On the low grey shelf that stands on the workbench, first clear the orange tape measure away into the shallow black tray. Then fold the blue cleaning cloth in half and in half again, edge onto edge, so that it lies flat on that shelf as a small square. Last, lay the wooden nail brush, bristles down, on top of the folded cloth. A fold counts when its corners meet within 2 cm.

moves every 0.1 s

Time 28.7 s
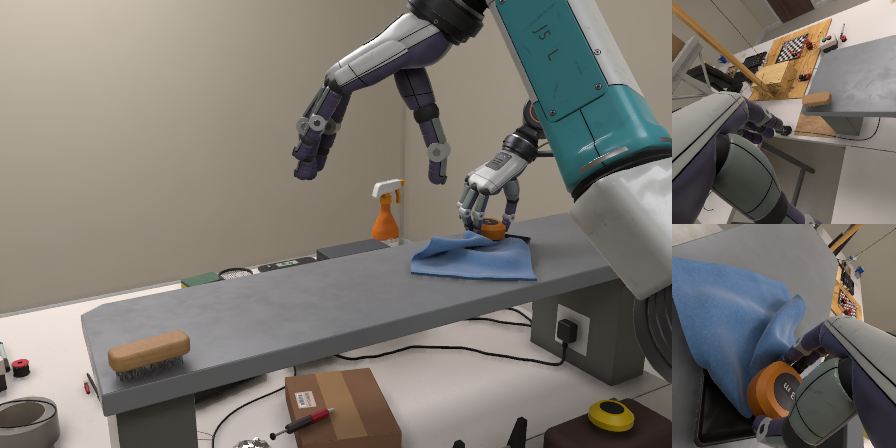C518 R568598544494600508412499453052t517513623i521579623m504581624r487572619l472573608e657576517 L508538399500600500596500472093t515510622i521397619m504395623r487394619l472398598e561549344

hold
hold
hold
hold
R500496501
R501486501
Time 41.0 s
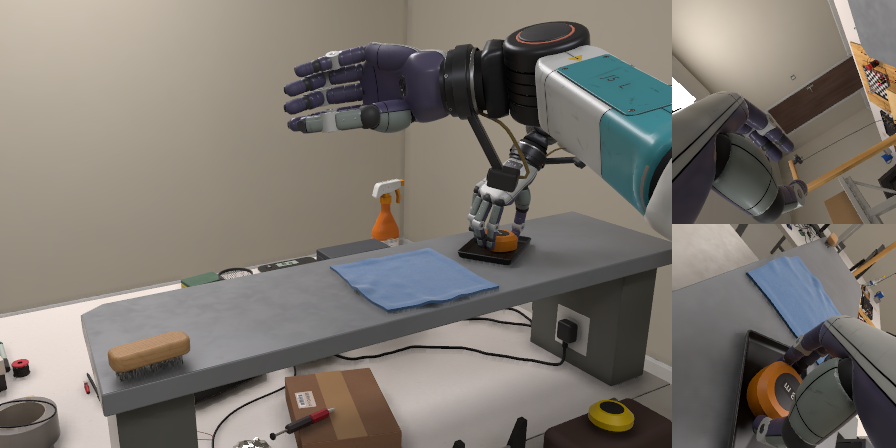C518 R571600533494600508420500440052t517513623i521579623m504581624r487573619l472573608e662578517 L493529409405515472528500404031t515475622i521430623m504430623r488429620l472428608e566536322

Rt500515498i500491500m500492499r501498500l500499500
Rt500505500i500497500m500497500r500499500l500499500
Rt500499500i499500500m500501500r500501500l500501500
Ri500501500l500502500
Rt500499500m500501500r500501500l500502500
Ri500501500m500501500r500501500l500502500
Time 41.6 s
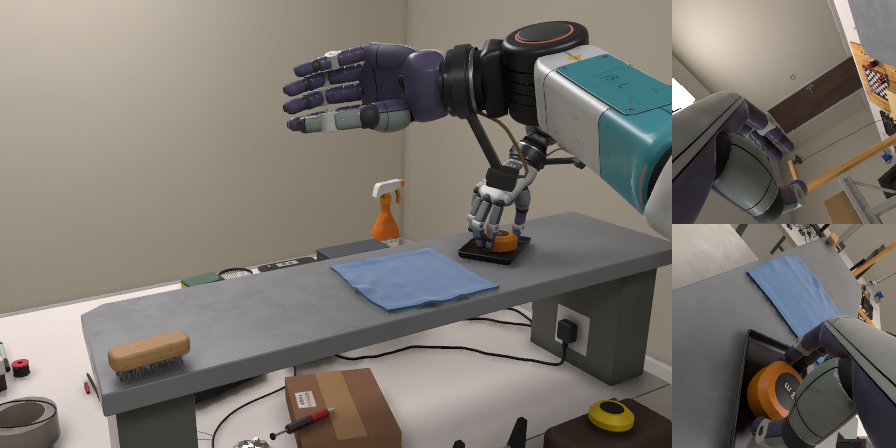C518 R571600533494600508420500440056t517511623i522581623m504583624r487574620l472575608e662578517 L493529410405515472528500404031t515475622i521430623m504430623r488429620l472428608e566536323

Rt500497500i500503500m500503500r500503500l500503500
Rt499494499i500506500m500506499r500509500l500509498
Rt499494499i500507500m500507499r500514500l500513497
Rt499497499m500504499r501512500l500511497
Rt499500500l500507498
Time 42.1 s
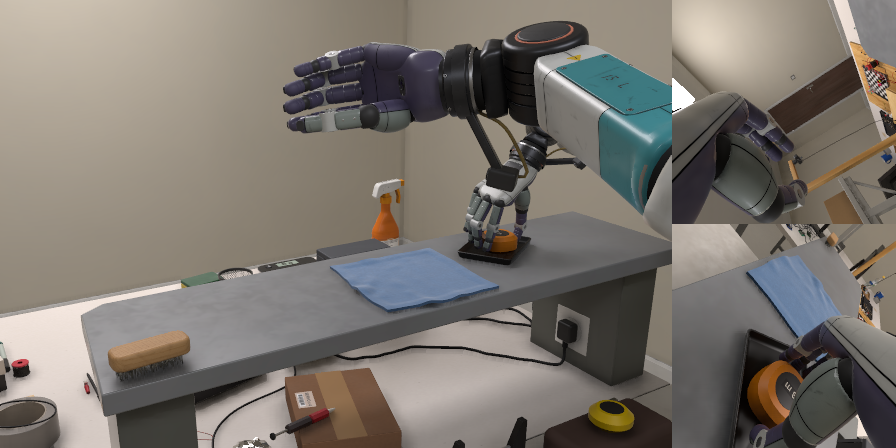C518 R571600533494600508420500440069t516505622i521589623m504590623r487588620l472588605e662578517 L493529410405515472528500404031t515475622i521430623m504430623r488429620l472428608e566536323

hold
hold
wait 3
R501498499
R501490499
R500480500
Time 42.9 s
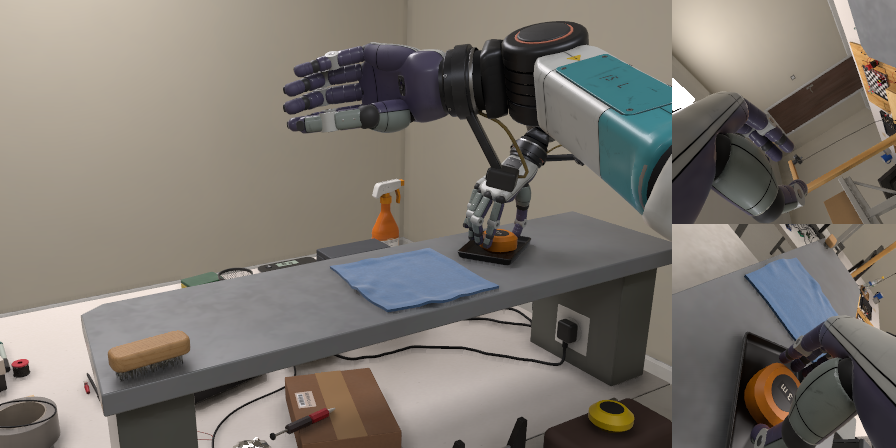C518 R571597533494600508420500440069t515506622i521589623m504589623r488589620l472590604e662577517 L493529410405515472528500404031t515475622i521430623m504430623r488429620l472428608e566536323

R500474500
R500472499
R501475499
R501481500
R500489500
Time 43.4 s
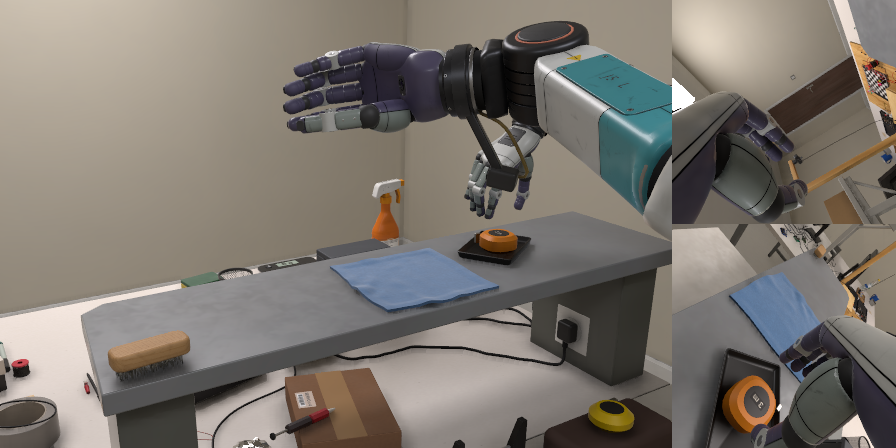C518 R571585533494600507420500440069t515506622i521589623m504589623r488589620l472590604e658573518 L493529410405515472528500404031t515475622i521430623m504430623r488429620l472428608e566536323

hold
hold
hold
R497500499500504500500t500504500i500497500m500496500r500497500l500497501
R492500498500508500500t500508500i500493500m500493500r500494500l500494502
R487500497499512500500t500510500i500491500m500490500r500491500l501491502
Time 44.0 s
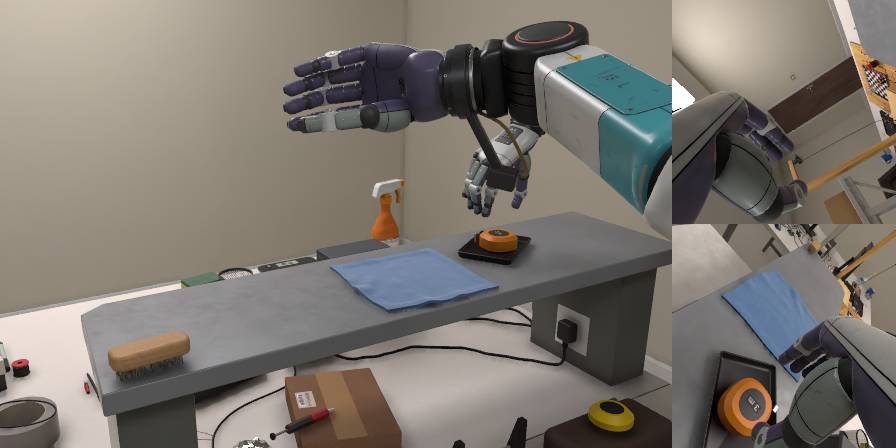C518 R570585533495600508416500445062t515509622i521585623m504586623r488587620l472587605e657573518 L493529410405515472528500404031t515475622i521430623m504430623r488429620l472428608e566536323

R484500496499515500500t500510500i500490500m500489500r500489500l501490502
R482500495499517500500i500494500m500495500r500490500l500491502
R480500495499518500500t500505500i500495500m500495500r500495500l500495501
R480501495499519500500t500505500i500496500m500496500r500497500
R481500495499519501500t500497500m500498500
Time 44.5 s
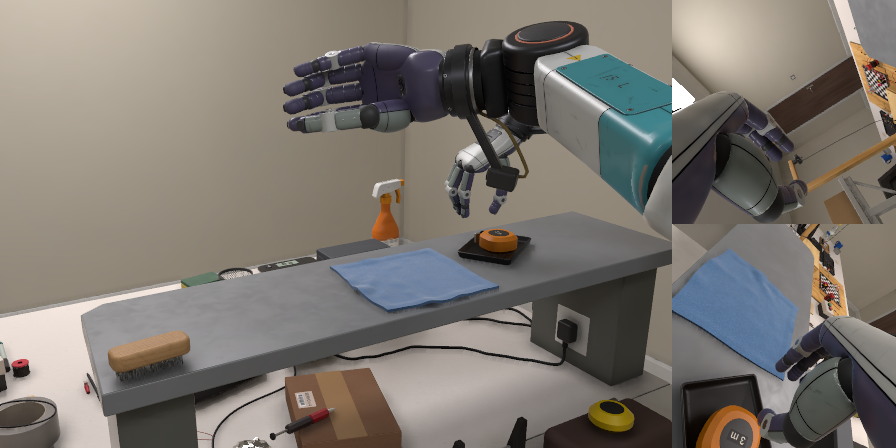C518 R560586530498600507403500475040t515520622i521575623m504575623r488575620l472576608e652574516 L493529410405515472528500404031t515475622i521430623m504430623r488429620l472428608e566536323

R481500495499519501500t500495500i500499500m500499500
R481500495499518500500t500498500i500499500m500499500
R479501495499518500500t500504500
R477501495499519500500t500508499i500497500
R477501494499519500500t500502500i499500500
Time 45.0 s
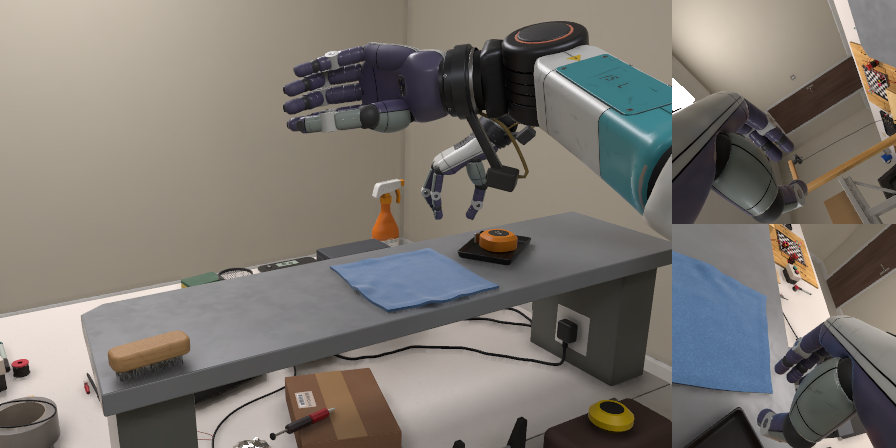C518 R548586528500600505401499510037t515521622i521572623m504573623r488574620l473576608e644575513 L493529410405515472528500404031t515475622i521430623m504430623r488429620l472428608e566536323

R478502494499518500500t500501500i500501500
R479502495499518500500
R479502495499518500500
R480502495499518500500
R480503495500518500500
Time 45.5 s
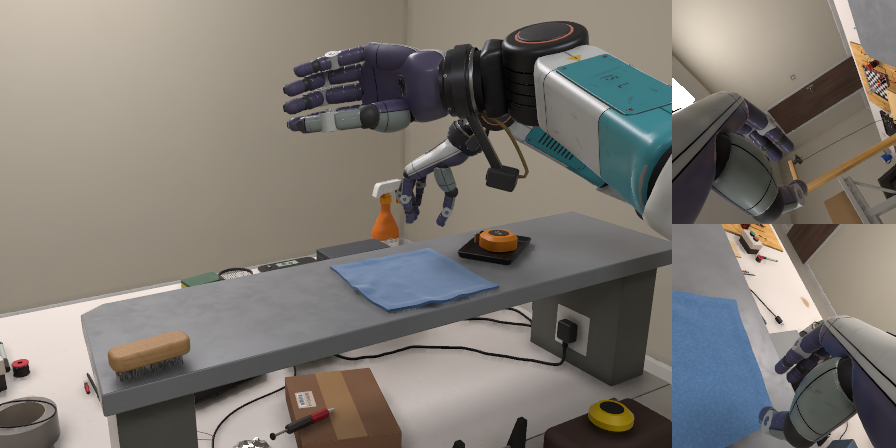C518 R536587525502600502410501544037t515522622i521573623m504573623r488574620l473576608e631574507 L493529410405515472528500404031t515475622i521430623m504430623r488429620l472428608e566536323

R481504496500519500500
R481504496499519500500
R481504495499518500500
R481505495499518500500
R479507494499518500500
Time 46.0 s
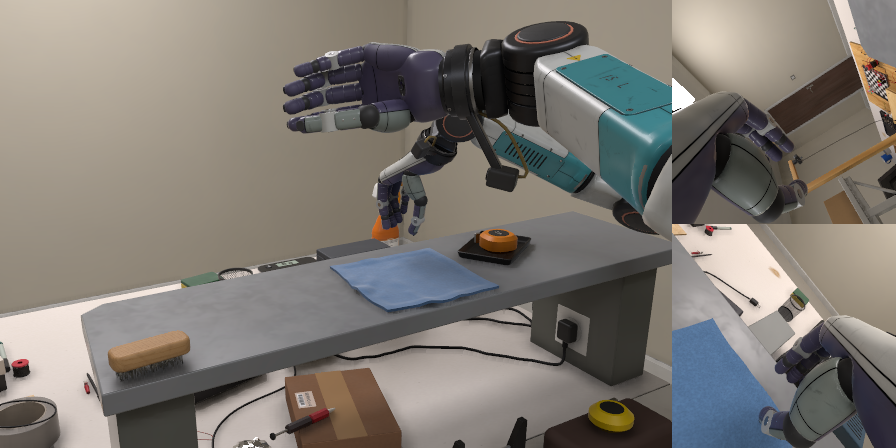C518 R525590522502600499431503573037t515522622i521573623m504573623r488574620l473576608e618572498 L493529410405515472528500404031t515475622i521430623m504430623r488429620l472428608e566536323

R477508494499518500500
R478509495500518500500
R481509496500516500500
R485507496500512500500
R490505497500509500500
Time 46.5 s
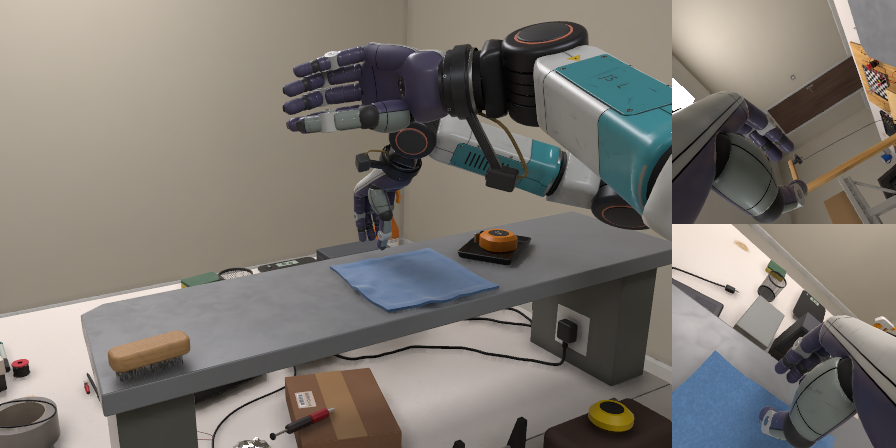C518 R514595520502600496456504590037t515522622i521573623m504573623r488574620l473576608e604565483 L493529410405515472528500404031t515475622i521430623m504430623r488429620l472428608e566536323

R495502499
R499500500
hold
hold
R500507501501501499500
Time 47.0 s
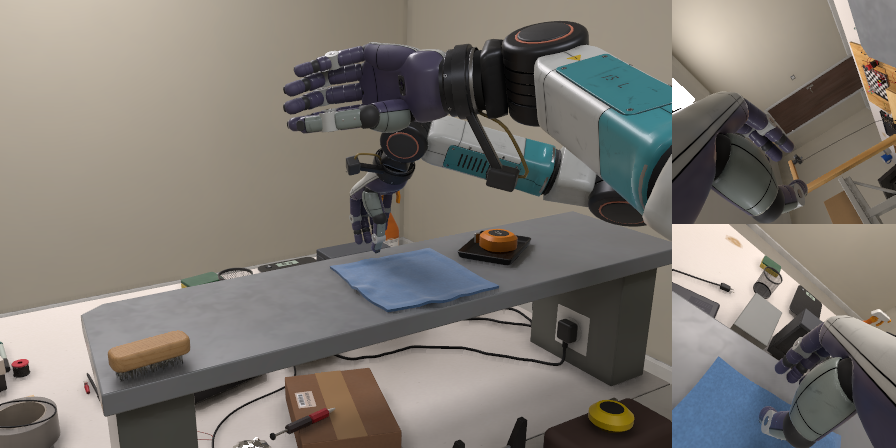C518 R513596519502600496460504592037t515522622i521573623m504573623r488574620l473576608e602563480 L493529410405515472528500404031t515475622i521430623m504430623r488429620l472428608e566536323

R499515503501501497500
R499516502
R500512500
R501508501
R501502501
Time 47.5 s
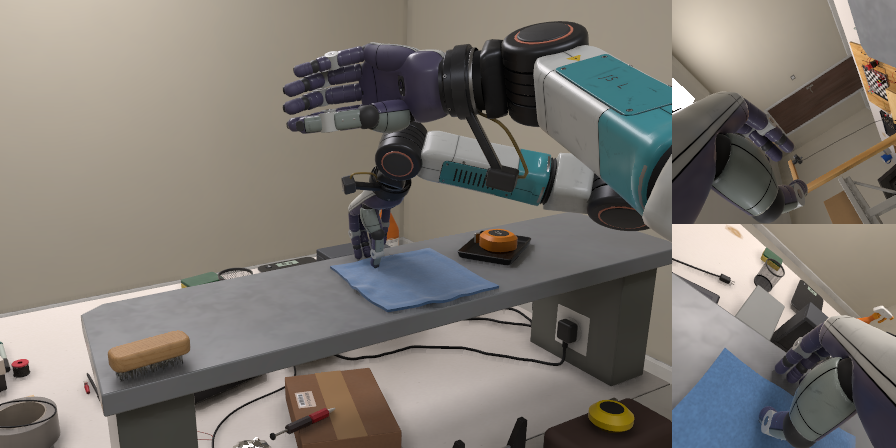C518 R513603521504600497461504592037t515522622i521573623m504573623r488574620l473576608e600564477 L493529410405515472528500404031t515475622i521430623m504430623r488429620l472428608e566536323

hold
hold
R501500499t500502500i500498500m500498500r500498500l500498500
R502500497t500505500i500495500m500495500r500494500l500495500
R502500497t500505500i500495500l500495500
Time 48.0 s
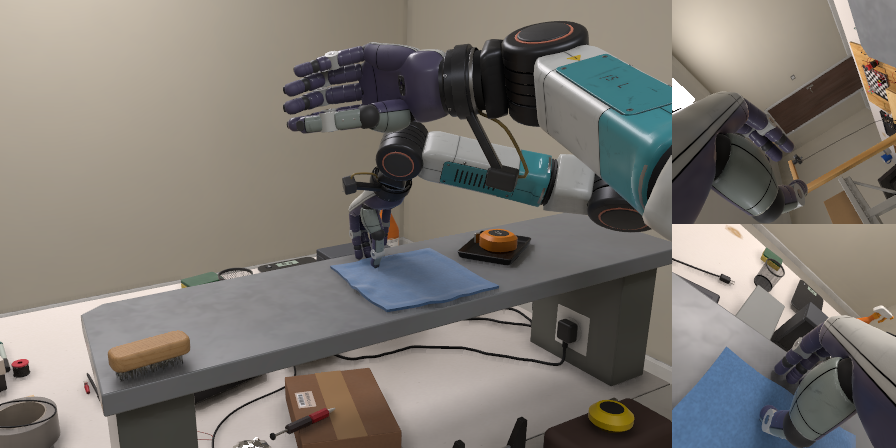C518 R513603520504600497461504592032t515524622i521571623m504571623r488572620l473573608e601565478 L493529410405515472528500404031t515475622i521430623m504430623r488429620l472428608e566536323

R501500497t500505500i500495500m500495500r500494500l500493500
R501501497t500504500i500495500m500495500r500494500l500493500
R502501497t500504500i500495500m500495500r500494500
R502500497t500504500i500494499m500495500r500494500l500495500
R501501497t500504500i500494499m500495500r500494500l500496500
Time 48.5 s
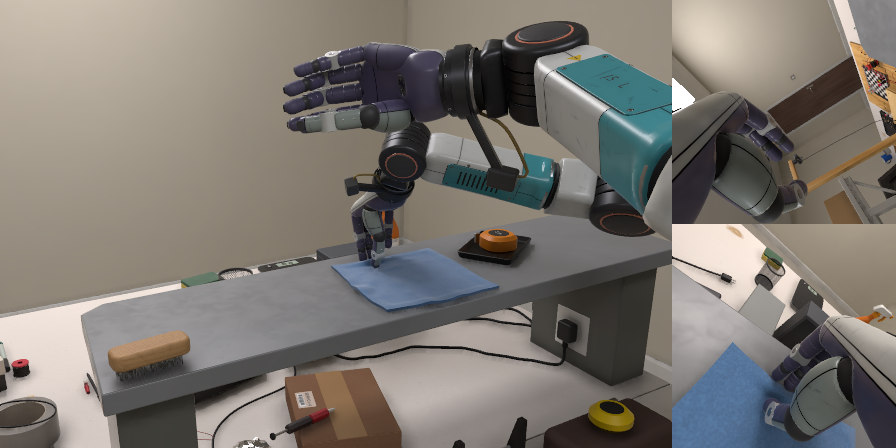C518 R514603518504600497461504592017t515531622i521563623m504563623r488562620l472564608e602567479 L493529410405515472528500404031t515475622i521430623m504430623r488429620l472428608e566536323

R502501497t500504500m500495500r500494500l500496500
R502501497t500504500m500495500r500494500l500496500
R502501497t500503500i500498499m500495500r500494500l500496500
Rt500503500i500496499m500495500r500494500l500496500
R501501498t500503501i500498500m500495500r500494500l500496499
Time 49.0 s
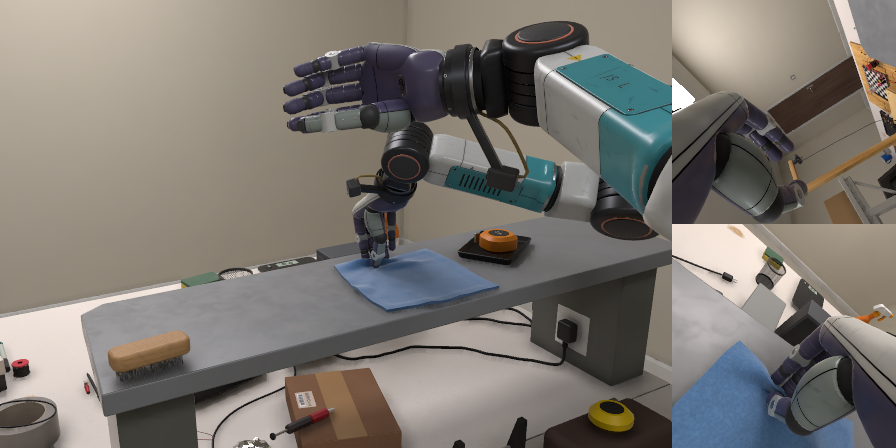C518 R514603517504600497461504592005t515537621i521558622m504556623r488553620l472558608e603568481 L493529409405515472528500404031t515475622i521430623m504430623r488429620l472428608e566536323

R501501498t500503501i500502501m500494500r500495500l500495499
Rt500504500i500501500m500494499
R501499499t500505500i500497499m500493499l501500500e502499502
R502489497503500501500t500506500l500501500e504498507
R503478495505500503500t500507499i500501500l500499500
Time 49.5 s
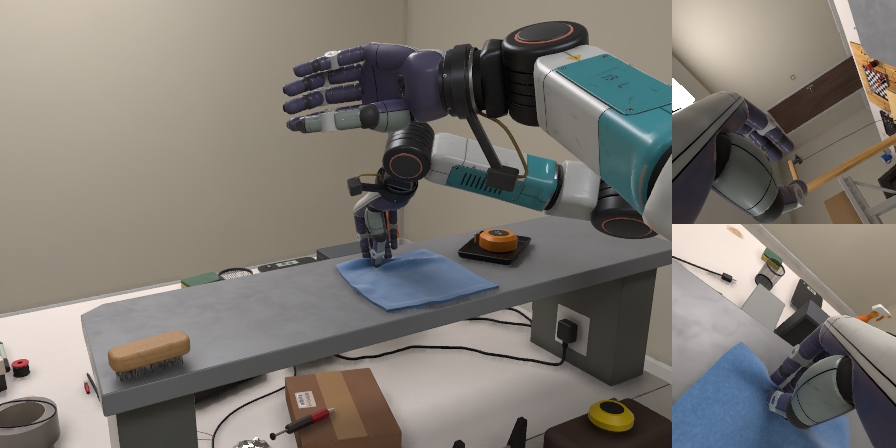C518 R515601516504600499461503592000t515539623i521557621m503552625r488548620l473554607e604568482 L493529410405515472528500404031t515475622i521430623m504430623r488429620l472428608e566536323

R504473491508500504500t500502499l500501500
R506474487511500505500
R508478483514500506500i500501501l500498500
R510483480515500507500t500508498i500504501m501495498r500503500l500498500
R510488478515500507500t501513495i499501500m501494497
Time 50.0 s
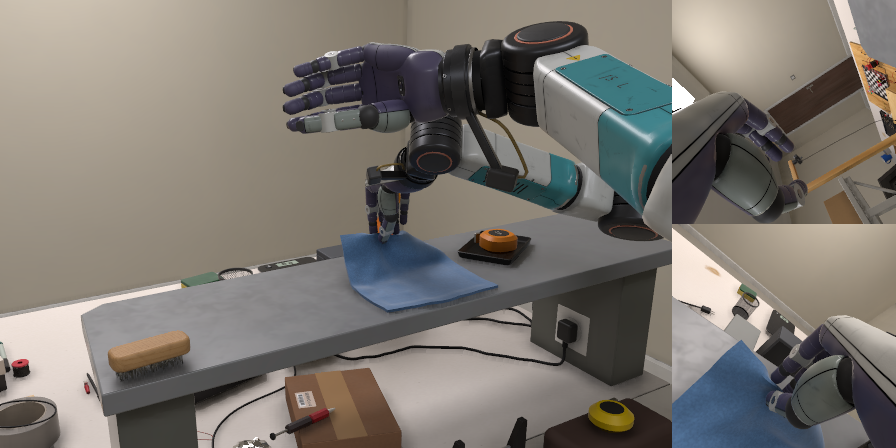C518 R518588509493598521462478590002t515539623i521561622m503551625r488548620l472553607e609573488 L493529410405515472528500404031t515475622i521430623m504430623r488429620l472428608e565536323

R510492477516500507500t501517493i499498499m502493496
R510496476516500507500i500496499
R511500476515500507500
R513505472515500507500r500499500
R515509468514500506500m500491496e504512499
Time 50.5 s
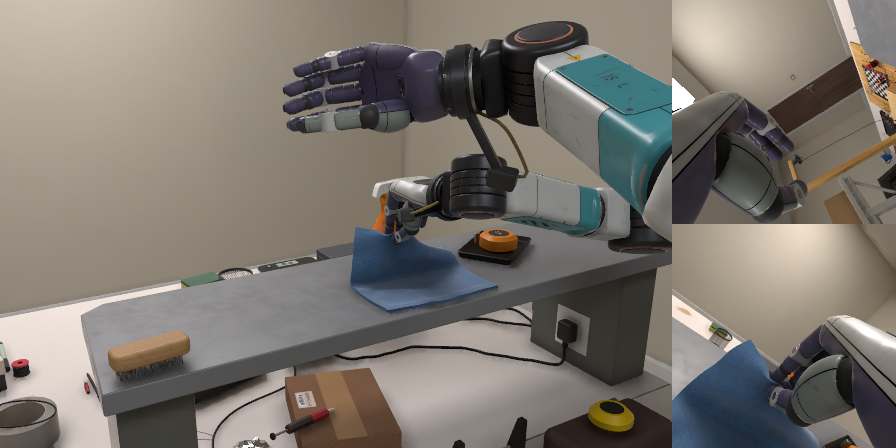C518 R524587496480585549467447578000t517543622i521560622m505553625r488551620l472552607e613580490 L493529410405515472528500404031t515475622i521430623m504430623r488429620l472428608e565536323

R514516468510500504500
R513520471507500503500
R510520477505500502500
R507515484
R504509492501500500500
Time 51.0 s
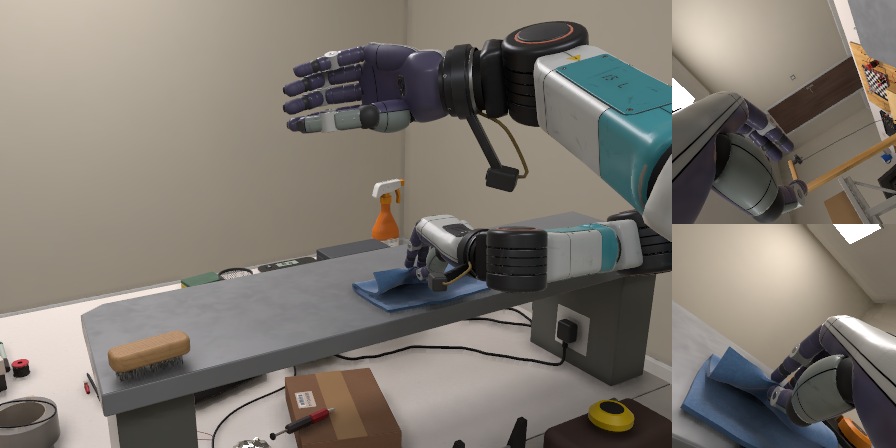C518 R529596483474577559470436571000t516543622i521561622m503553625r488550620l472552607e614587487 L493529410405515472528500404031t515475622i521430623m504430623r488429620l472428608e565536323

hold
hold
hold
R500499500498500499500r500501500
R500498501496500498500t500505497i499501500m501498498r499506500l499505501
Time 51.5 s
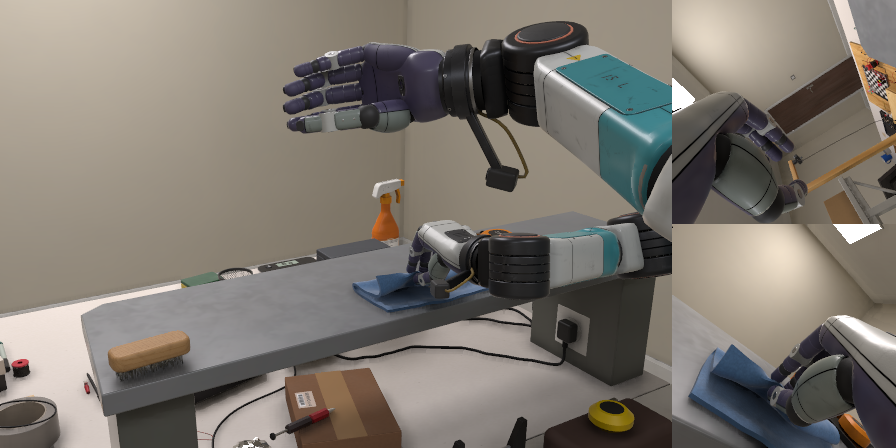C518 R530597482475577558470436571000t516543622i521561622m503553625r488550620l472552607e614588487 L493529410405515472528500404031t515475622i521430623m504430623r488429620l472428608e565536323

R499498502495500498500t499489500i500509501m500510499r499516501l498512502
R499498503494500498500t499477501i500515501m500521499r500525500l499521501
R499498503493500497500t498474501i500514500m500520499r501518500l501521499
R499498503492500497500t499483500m501511498r501508499
R499498503491500497500i500503500m501507499r500505499l501507499
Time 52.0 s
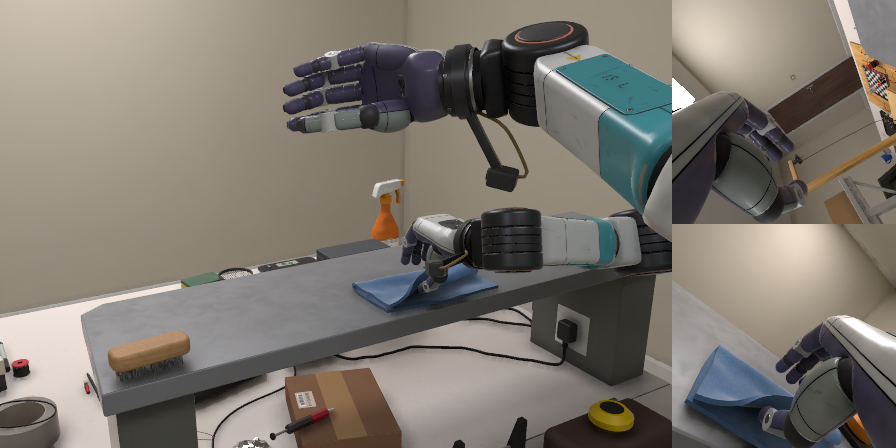C518 R529596483479585549467447578040t515520622i521576623m504573623r488574620l472576607e614587487 L493529410405515472528500404031t515475622i521430623m504430623r488429620l472428608e565536323

R499498504491500496500
R499497504492500496500m500503500
R499497503492500497500
R499498502492500497500e499494502
R500499503493500497500
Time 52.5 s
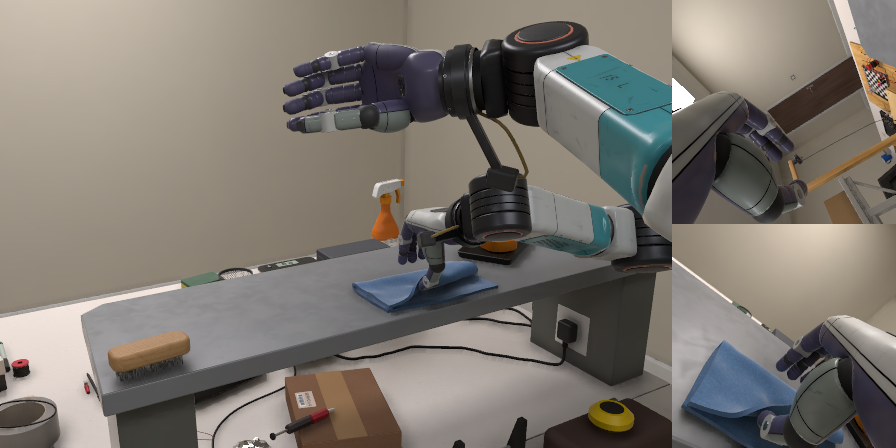C518 R529596485485593534464463585044t515518622i521577623m504577623r487577619l472579607e613585488 L493529409405515472528500404031t515475622i521430623m504430623r488429620l472428608e565536323

R500500503493500497500
R500502501491500496500
R500504501489500495500
R500504500487500495500
R502504495489500496500
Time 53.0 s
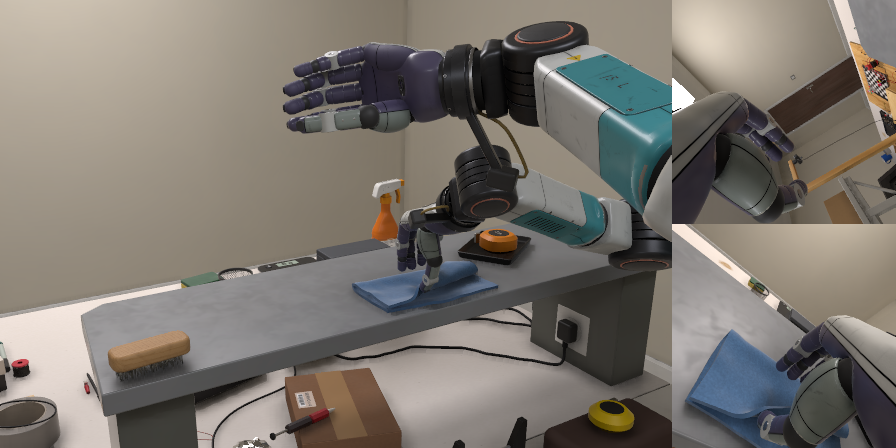C518 R529597485493598516462483591044t515518622i521577623m504577623r487577619l472579607e612584487 L493529409405515472528500404031t515475622i521430623m504430623r488429620l472428608e565536323

R505503489493500497500
R509502480496500498500e499496501
R511499473e500479510
R511491473e499463514
R511484478500500500500e498457512
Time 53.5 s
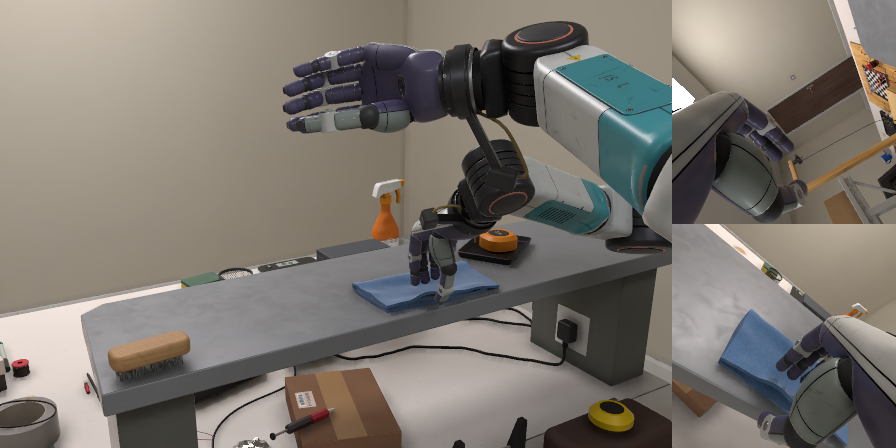C518 R533597474496600509461490592044t515518622i521577623m504577623r487577619l472579607e611576490 L493529410405515472528500404031t515475622i521430623m504430623r488429620l472428608e565536323

R508480484e498459508
R506481490e498468504
R503488496e499482502
R501495499
hold
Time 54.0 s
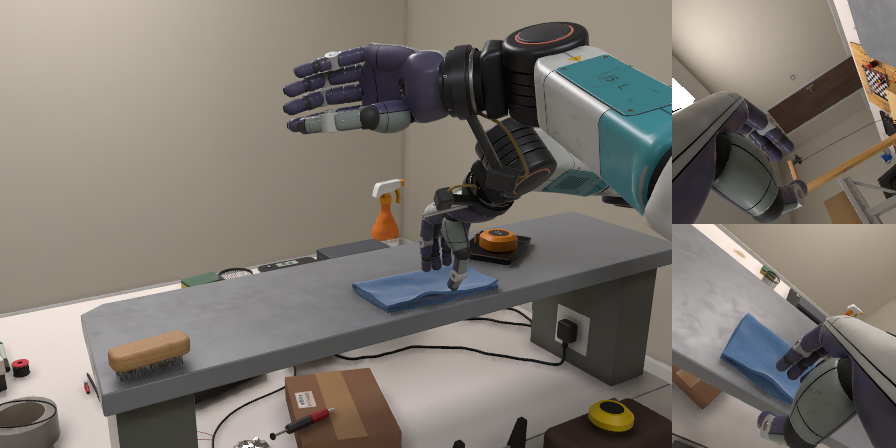C518 R536590469496600509461490592044t515518622i521577623m504577623r487577619l472579607e611563492 L493529409405515472528500404031t515475622i521430623m504430623r488429620l472428608e565536323

hold
R499499501500496499500
R497500501500492499500e504493505
R495500502499489498500e507488508
R494500503499486497500e506491507
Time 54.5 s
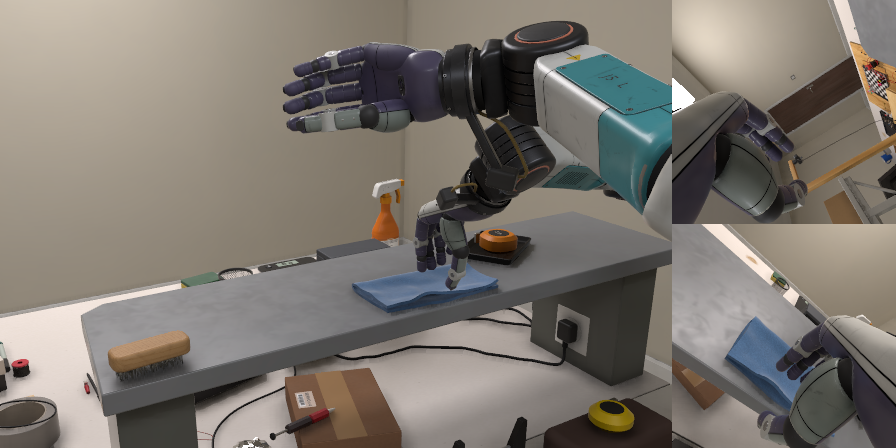C518 R534590469497600508451492587044t515518622i521577623m504577623r487577619l472579607e612560494 L493529410405515472528500404031t515475622i521430623m504430623r488429620l472428608e566536323

R493501503499483497500e509497509
R492502503498482497500
R492500503498482497500
R493501503498482497500
R492501503498482497500
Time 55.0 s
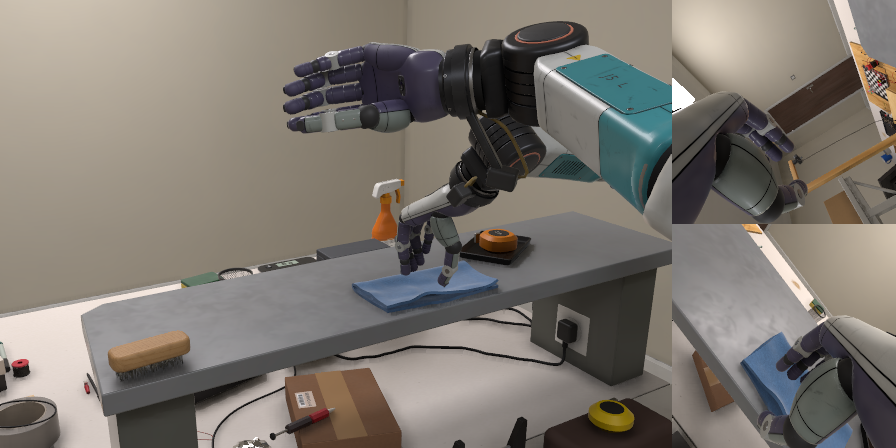C518 R530591471502600505425498566044t515518622i521577623m504577623r487577619l472579607e616559498 L493529410405515472528500404031t515475622i521430623m504430623r488429620l472428608e565535323

R492501504499483496500
R492500504499483497500
R492500503498482497500
R492500503498482497500
R492500503499482497500
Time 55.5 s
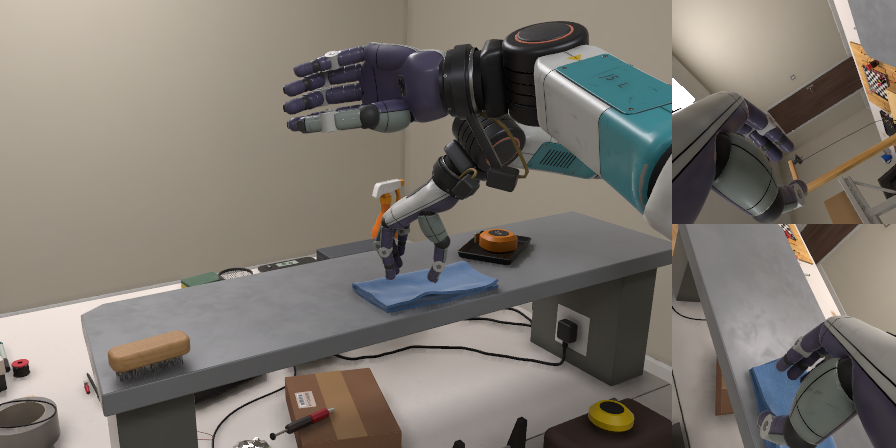C518 R525592473507600504407505537044t515518622i521577623m504577623r487577619l472579607e617560499 L493529410405515472528500404031t515475622i521430623m504430623r488429620l472428608e565535323

R492501502499482497500
R492501502498482497500
R492501503498482497500
R493501503499483497500
R493501503499483497500
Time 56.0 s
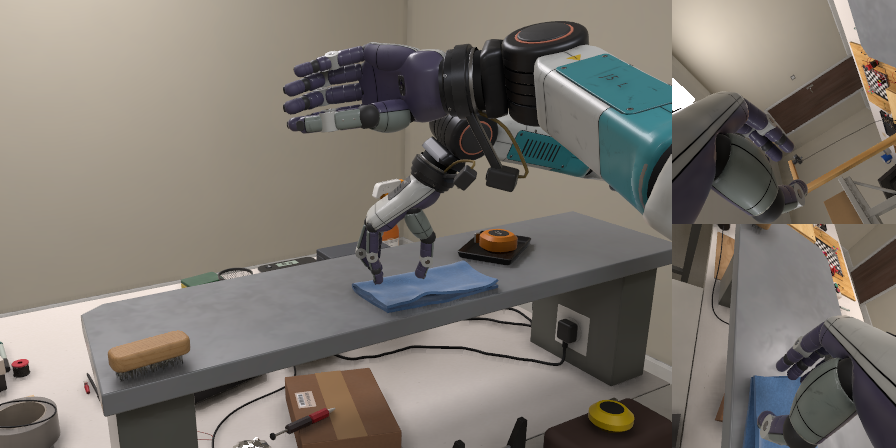C518 R521592474512599504401512504044t515518622i521577623m504577623r487577619l472579607e615560497 L493529410405515472528500404031t515475622i521430623m504430623r488429620l472428608e565535323

R492500503498482497500
R492501502498482497500
R492501502499483497500
R493500502499484497500
R495500502499487498500
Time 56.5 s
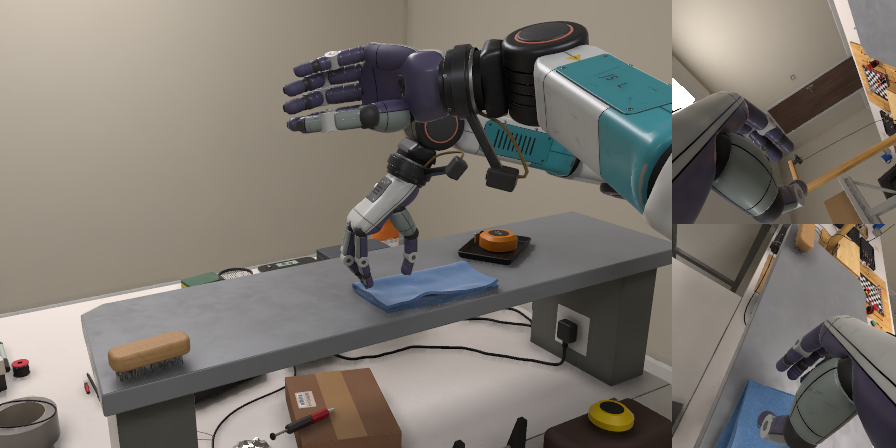C518 R517593476517598506406518471044t515518622i521577623m504577623r487577619l472579607e609559491 L493529410405515472528500404031t515475622i521430623m504430623r488429620l472428608e565535323

R496500502500491498500
R498500502500494499500
R499499500500497500500
hold
hold
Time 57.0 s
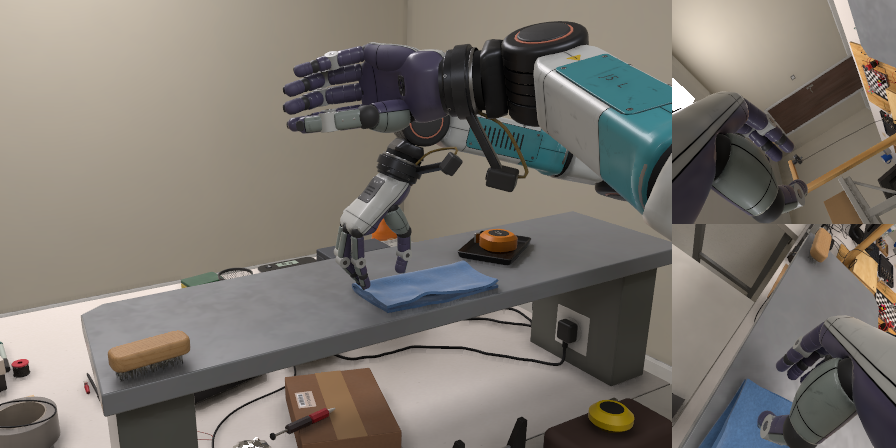C518 R515593476518598507410520462044t515518622i521577623m504577623r487577619l472579607e607558487 L493529410405515472528500404031t515475622i521430623m504430623r488429620l472428608e566535323

hold
R501510501
R502520501
R502521501
R501516501
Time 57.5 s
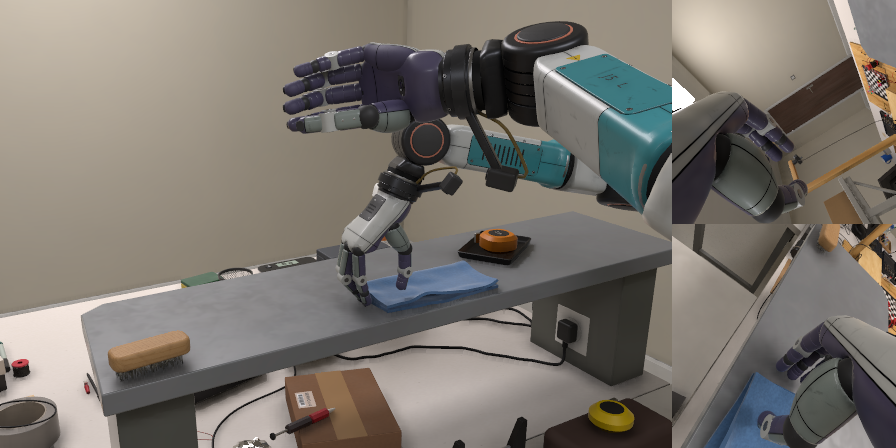C518 R516601477518598507410520462044t515518622i521577623m504577623r487577619l472579607e608562488 L493529410405515472528500404031t515475622i521430623m504430623r488429620l472428608e565535323

R500509500
hold
hold
hold
R502501500t500504500i500495500m500497500r500496500l501496501
R503501501t500506500i500493500m500496500r500495500l501495501
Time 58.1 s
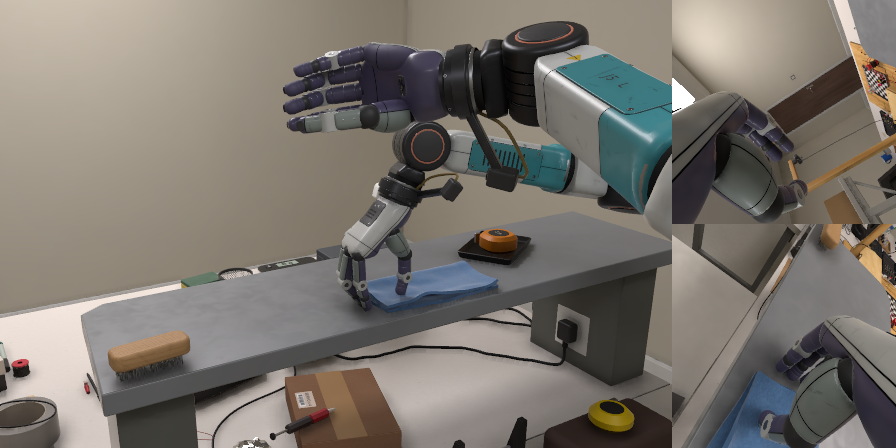C518 R516602477518598507410519462040t515519622i521574623m504575622r487575619l472577607e608563489 L493529409405515472528500404031t515475622i521430623m504430623r488429620l472428608e565535323

R504502501i500493500r500495500l500495501
R504501501t500504500i500493500m500496501r500495500l500495500
R504501502t500504500i500493500m500496501r500495500
R504501502t500504500i500492499m500496500r500495500l500496500
R505502502t500504500i500493499m500495500r500495500l500495500
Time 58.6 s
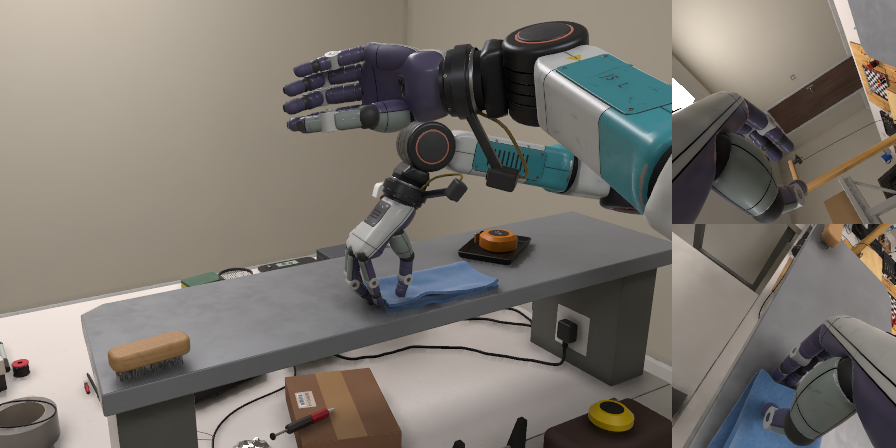C518 R518602477518598507410519462025t515526622i521563623m504568623r487568619l472570608e610564490 L493529409405515472528500404031t515475622i521430623m504430623r488429620l472428608e565535323

R505502502t500504500i500495499m500495500r500495500l500494500
R504501501t500504500r500495500l500495500
R504501501t500505500m500496501r500495500l500495500
R504501502t500505500m500496500r500495500l500495500
R504501502t500505500m500496500r500495500l500495500
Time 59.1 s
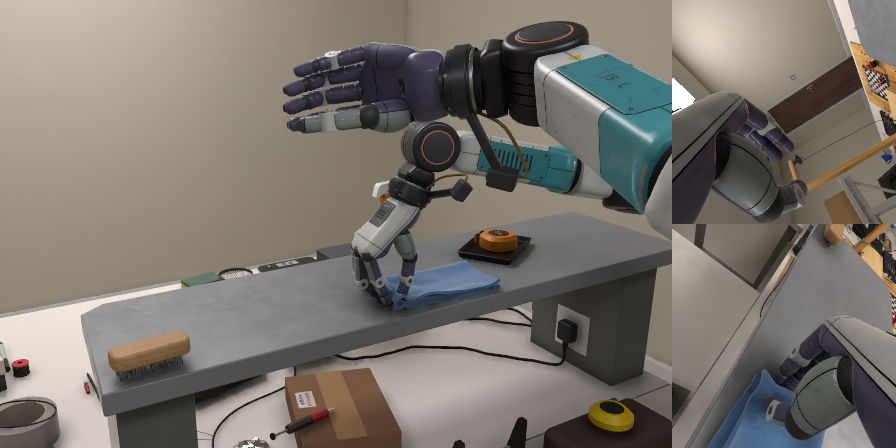C518 R520603478518598508410519462013t515532622i521559622m504561623r487560620l472561608e611565492 L493529409405515472528500404031t515475622i521430623m504430623r488429620l472428608e565535323

R504501502t500505500m500495500r500495500l500495500
R503501501t500504500r500495500l500495499
R503501501t500504500m500495500r500494500l500495499
Rt500505500i500504501m500495500r500494500
Rt500506500m500494500r500494500l500499500
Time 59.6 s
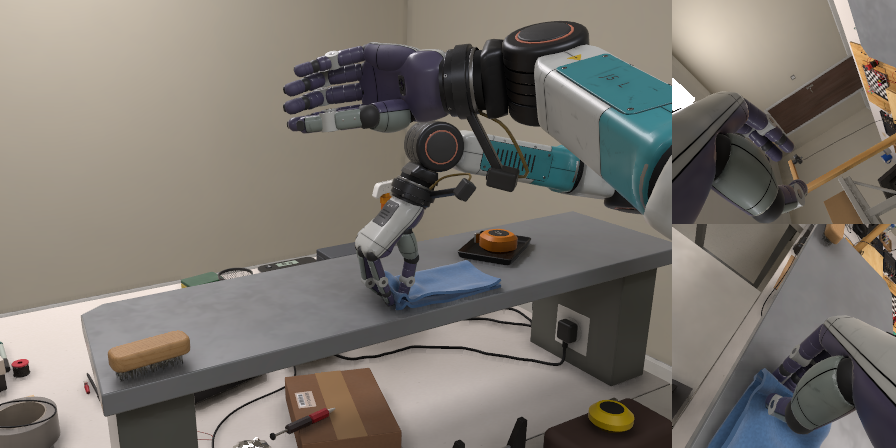C518 R521602479518598507410519462008t515536623i521562623m504556624r487552620l472554607e612565493 L493529409405515472528500404031t515475622i521430623m504430623r488429620l472428608e565535323

R502499500t500506499m500493499r500495500
R504489501499500502500t500502499m500492499
R506476503498500505500t501506498i500498500m500496498r500502499l500499500
R509471505496500510500t501511496i500495499m500496497e520495520
R513473505494500513500t502516494i500493498m500495497e529500525
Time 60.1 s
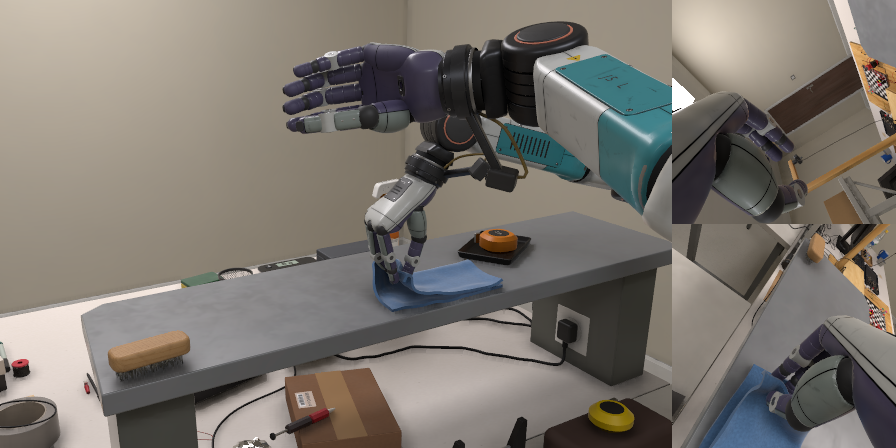C518 R523593480507600503408508461003t515539622i521561622m504554624r487551619l472554607e617563499 L493529409405515472528500404031t515475622i521430623m504430623r488429620l472428608e565536323

R518478507493500515500t502515494
R521483509493500517500
R523489510492500517500
R524494510492500517500
R526500511492500517500i499495499
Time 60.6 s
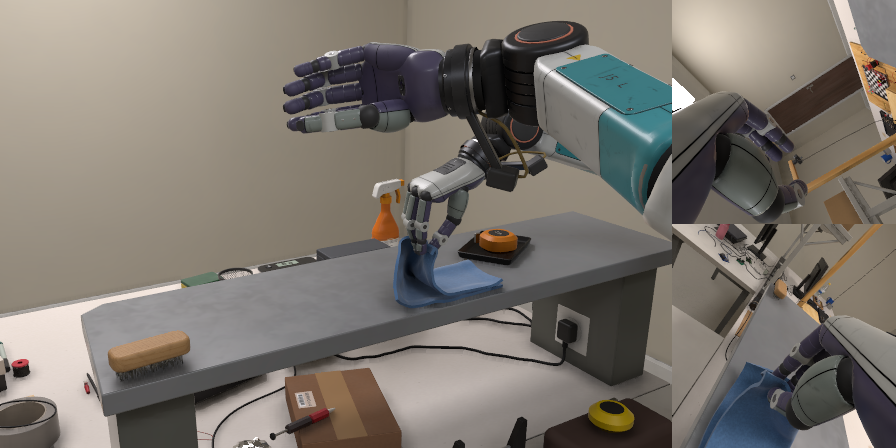C518 R534587485476596490411474463001t515542621i521560622m503555624r487551619l472553607e640570513 L493529410405515472528500404031t515475622i521430623m504430623r488429620l472428608e565536323

R529505512492499517500
R531512512494499514500
R529518512495500511500
R523520509497500507500
R517518507498500503500
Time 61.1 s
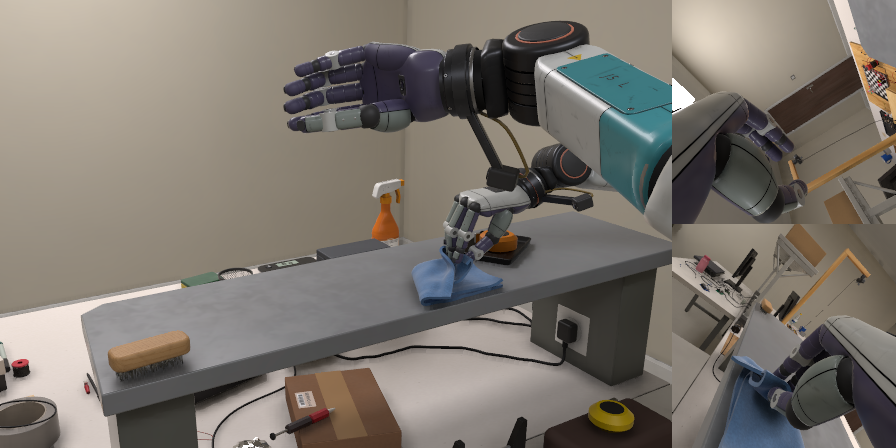C518 R548594490456588482419452465001t515542621i521560622m503555625r487551619l472553607e666574519 L493529410405515472528500404031t515475622i521430623m504430623r488429620l472428608e565536323

R509511504t501511496
hold
hold
R500500499
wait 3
R501500499
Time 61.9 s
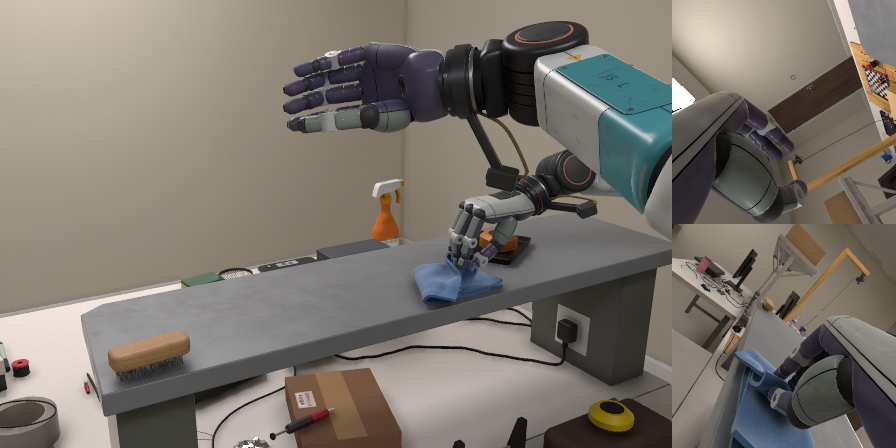C518 R549596491456588481419452466000t515542621i521561622m503555625r487551619l472553607e669574519 L493529410405515472528500404031t515475622i521430623m504430623r488429620l472428608e565536323

hold
hold
hold
R492490497501500499500
R482480493501500497500e475498498
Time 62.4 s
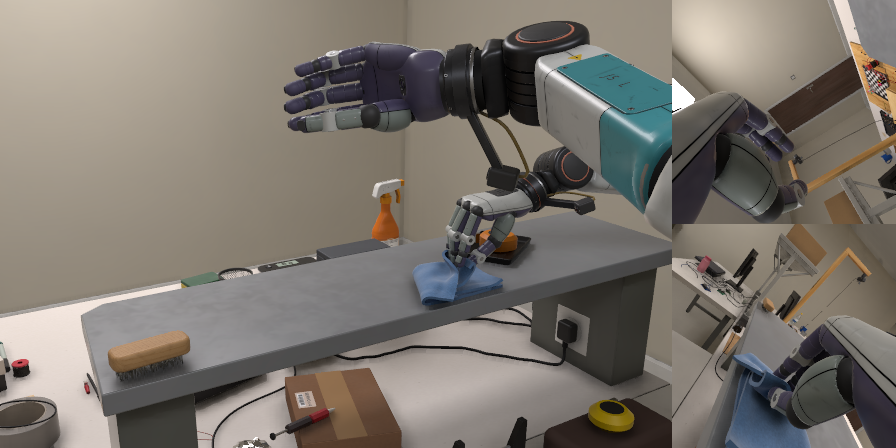C518 R547593490457588481419453465000t515542621i521561622m503555625r487551619l472553607e667574519 L493529410405515472528500404031t515475622i521430623m504430623r488429620l472428608e565536323

R474478489503500493500e462494496
R471481487505500489500e453494492
R471486487506500486500
R472493488507500485500
R475498489508500484500
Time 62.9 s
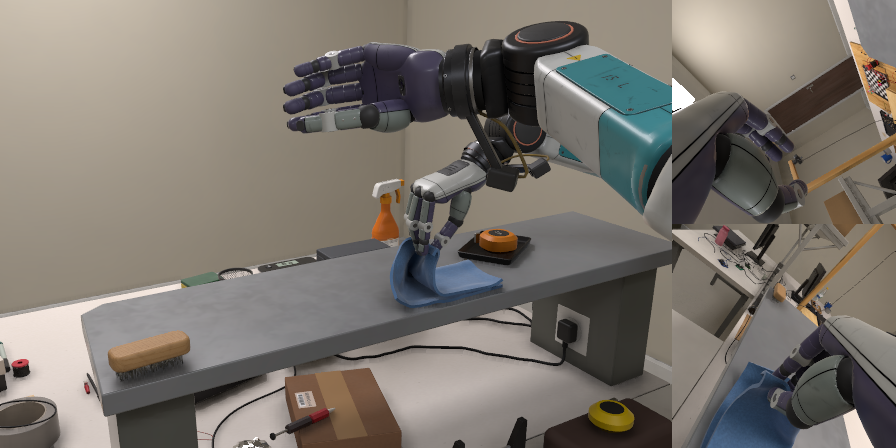C518 R532587484480597491410478461001t515542622i521560622m503555625r487551619l472553607e642571513 L493529410405515472528500404031t515475622i521430623m504430623r488429620l472428608e565536323

R478503490508501483500
R479509490507501484500
R480514491507500484500
R483516492507500486500
R487516494506500488500
